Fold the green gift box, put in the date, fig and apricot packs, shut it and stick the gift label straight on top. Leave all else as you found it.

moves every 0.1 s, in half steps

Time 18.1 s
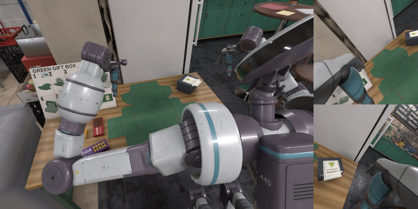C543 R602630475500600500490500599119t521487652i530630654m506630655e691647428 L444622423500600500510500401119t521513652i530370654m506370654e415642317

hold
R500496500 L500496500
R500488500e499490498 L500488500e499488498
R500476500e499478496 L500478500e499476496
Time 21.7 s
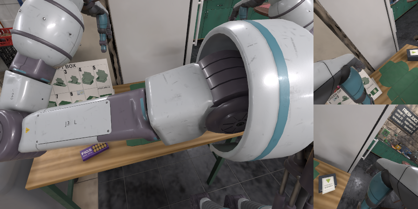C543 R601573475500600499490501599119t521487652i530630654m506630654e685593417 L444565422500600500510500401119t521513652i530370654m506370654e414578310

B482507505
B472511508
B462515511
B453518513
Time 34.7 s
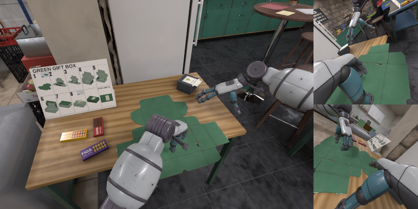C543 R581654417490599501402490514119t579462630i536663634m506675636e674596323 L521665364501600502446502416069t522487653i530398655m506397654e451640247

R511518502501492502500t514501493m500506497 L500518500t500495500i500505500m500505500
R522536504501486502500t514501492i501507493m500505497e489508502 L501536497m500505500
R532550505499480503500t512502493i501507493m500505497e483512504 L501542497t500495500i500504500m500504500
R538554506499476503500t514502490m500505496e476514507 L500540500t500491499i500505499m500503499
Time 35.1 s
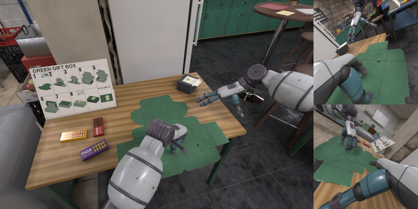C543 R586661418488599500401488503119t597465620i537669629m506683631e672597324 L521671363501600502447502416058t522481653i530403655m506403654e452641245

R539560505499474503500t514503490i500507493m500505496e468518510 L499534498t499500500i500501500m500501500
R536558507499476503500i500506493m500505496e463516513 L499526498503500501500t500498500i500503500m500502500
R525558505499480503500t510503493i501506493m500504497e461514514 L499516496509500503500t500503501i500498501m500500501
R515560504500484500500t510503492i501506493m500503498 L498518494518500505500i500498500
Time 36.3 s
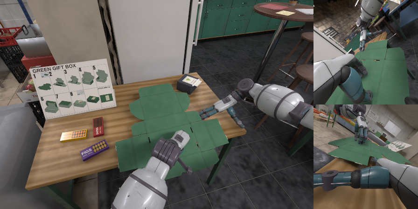C543 R585684417485599497403485482119t639481579i538680616m506689626e653607328 L522674362494596527446520418054t521478653i530403654m506404654e453646231

R471446493501500494500t506505489i500498502e529480500
R477432494501500494500t506505488i500496504e534470504 L495518503497500499500t499506501i500500501
R470426491502500492500t506505487i499496504 L493518504489500498500t499506501m500497502
R461434488500500490500t505505489i499497504 L493518507481500496500t499507501
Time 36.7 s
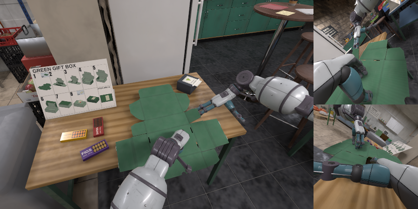C543 R579671415491600499402491482119t648491565i537675622m506689626e659602328 L522673362496597523446517418055t521479653i530403655m506404654e453646232

R451454488501500487500t505506484i499500500 L494520509477500494500i500501500
R447476490501500487500t505506481i500502498m500502498 L493520507474500494500m500496501
R444496492502500489500t504506482m501504495 L493522507474500494500
R448508494502500489500t502504487i501502498m501505494 L493522507475500495500t500507500i499500499
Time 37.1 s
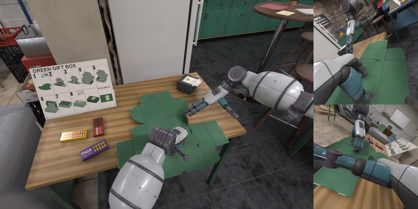C543 R569666413501600501402501482119t654502544i537676620m506690625e657599331 L522673363500600507447506416055t521479653i530404655m506405654e452643240

R452520494500498490500m501504494 L495522503483500497500
R457524493500498490500m501502497
R460526491502500492500m500499502
R463526491503500493500m500496507e478502507 Lm500495502
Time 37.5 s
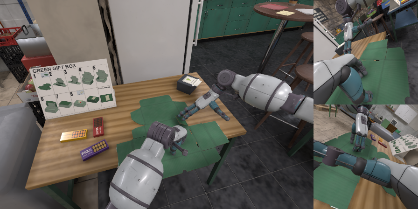C543 R561671411508600501402508482119t654501539i538677620m507692623e651600333 L522674364501600502447502415055t521480653i529404654m506405654e453642244

R468526492501500494500m499493510
R475522495501500494500m499491510 Lt500507501
R486516497m499500499
Rm499506492
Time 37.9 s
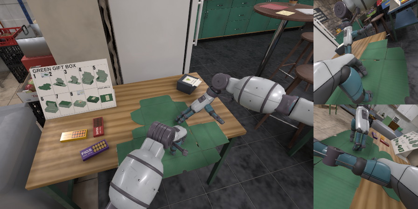C543 R557674409510599502402511482119t654501539i538677620m506687629e647601334 L522673363501600502447502415055t521479653i529404654m506404655e453642244

R499504503m500506492 Lt500508501
Rm501506491
Rm502503494 L496522498m499495501
Rm502501499
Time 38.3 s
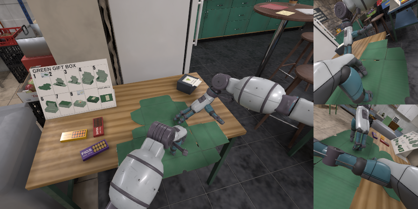C543 R557675409510599502402510482119t654501539i538677620m507694619e647601334 L522673364501600502447502415055t521480653i529404654m506404654e453642244

Rm502496506 Lt500508500
Rm501494509
Rm500494508
Rm498494508 Lt500508501m500494502
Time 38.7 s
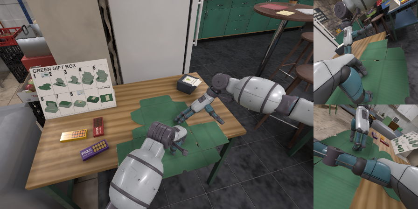C543 R557675409510599502402510482119t654501539i538677620m508688627e647601334 L522674364501600502447502415055t521480653i529404654m506404654e453642244

Rm497495507
Rm496497504
Rm496500500
Rm497506492 Lt500509500
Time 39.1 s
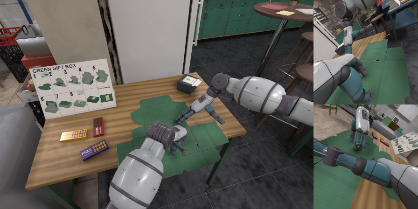C543 R557675409510599502402510482119t654501539i538677620m504686630e647601334 L522673364501600502447502415055t521480653i529404654m506404655e453642244

Rm500506492 Lm500495501
Rm503506492
Rm506507492
Rm507506492
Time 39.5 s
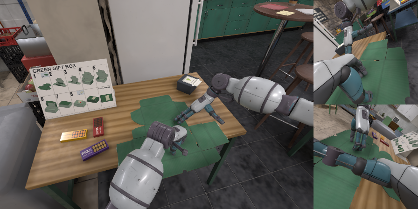C543 R557675409510599502402510482119t654501539i538677620m508693623e647601334 L522673364501600502447502415056t522480653i529404654m506404654e453642244

Rm506506492
Rm502504493
Rm497503495
Rm492505492 Lt499509501
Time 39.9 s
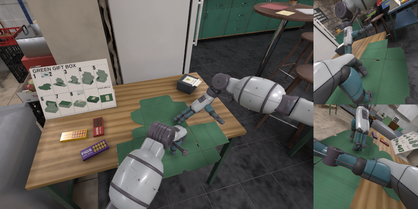C543 R557675409510599502402510482119t654501539i538677620m509696618e647601334 L522673364501600502447502415056t522480653i529404654m506404654e453642244

Rm488505491
R498504504m489504492
Rm494500499
Rm503499501
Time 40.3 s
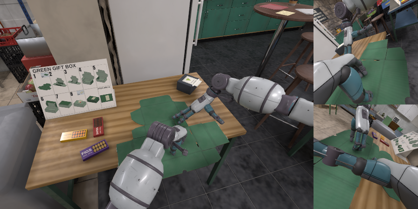C543 R557675410510599502402510482119t654501539i538677620m498698614e647601334 L522673364501600502447502415056t522480653i529404654m506404654e453642244

Rm512498503 Lm499495501
R498502501m517498503
Rm517501498
Rm512504493
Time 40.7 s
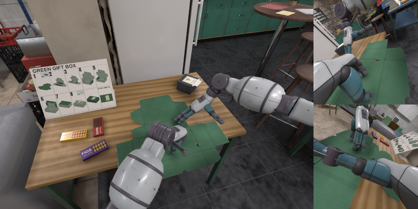C543 R557675410510599502402510482119t654501539i538677620m517695619e647601334 L522673364501600502447502415056t521480653i529404654m505404654e453642244

Rm500506491 Lt499509500
Rm486505493
Rm483500500
R499500503m483495507
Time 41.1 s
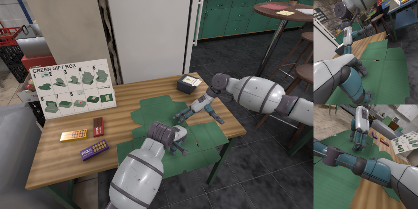C543 R557675410510599502402510482119t654501539i538677620m504699613e647601334 L522674364501600502447502415057t521481653i529404654m505404654e453642244

R513488505m492489514 Lt500506500m500496501
R528472510499500503500m499485518 Lt500495500i500503500m500501500
R545458513499500506500m508485517 Lt501488499i500507500m500504500
R556454511497502507500m511490511 Lt501482498i500510499m500506499
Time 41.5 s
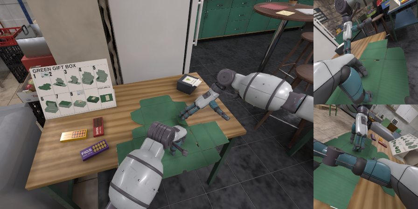C543 R563668411508600502402508482119t654501539i538677620m504682634e651599333 L521674363501600502447502415053t522480653i529409654m506404654e453642244

R568456505499508506500m506502498 Lt501485498i500507499
R575458500499512506500m501508492 Lt500491499i500501500m500503500
R573466497498510504500m498508492e568478476 Lt500499500i500498501m500499501
R557470495498508504500 Lt500502501i500496501m500498501
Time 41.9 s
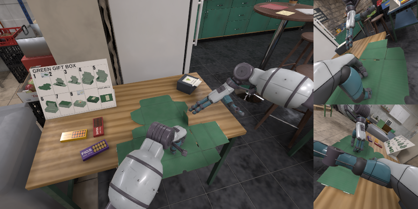C543 R577659411504600501401504488119t654501539i538677620m507689627e665595329 L521674363501600502447502415042t522472652i529411654m506408653e452642244

R532486498m499502498 Lt500504501
R512498499 Lt500505501i500495501m500497501
Li500494501
Lt500506501
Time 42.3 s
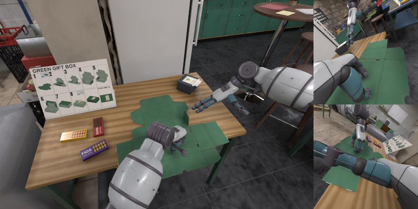C543 R580658410504600501401504490119t654501539i538677620m506690626e669594327 L521674363501600502447502415042t522472652i529411654m506407654e452642244

hold
Lt499507501
R501502487500504500500 L500510500
R500498454500512500500 L498486501i500494501
R502496421499520498500 L497470509500508500500
